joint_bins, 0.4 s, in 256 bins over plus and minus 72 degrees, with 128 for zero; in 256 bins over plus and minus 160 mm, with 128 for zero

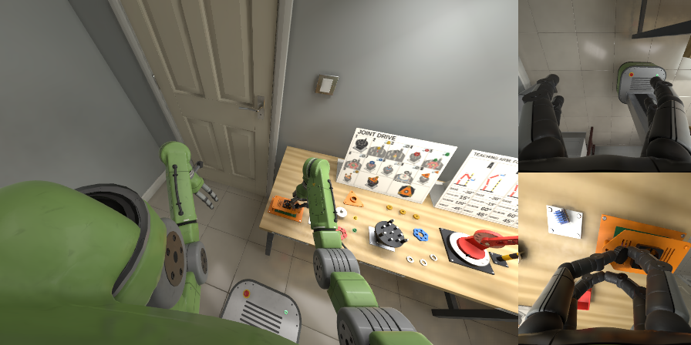R joints -21 18 21 67 130 134 46, 538 -25 65, 0 0 -100, -25 97 0, 15, tips 19 8 136, 18 39 151, -18 5 139, -18 -6 140. L joints 36 -41 90 64 62 -150 116, 355 394 165, 0 0 -100, 0 -100 0, 126, tips 18 74 147, 18 -74 147, -18 -74 147, -18 74 147. Torso joints 732. Base. Camera 104 28 792, 58 22 -79, 35 -94 0

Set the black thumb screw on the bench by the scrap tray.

127 127 131 126 130 126 101 1 128 128 128 128 128 128 128 128 128 128 128 128 128 128 128 128 128 128 128 255 128 128 128 128 128 128 128 128 128 128 128 128 128 128 128 128
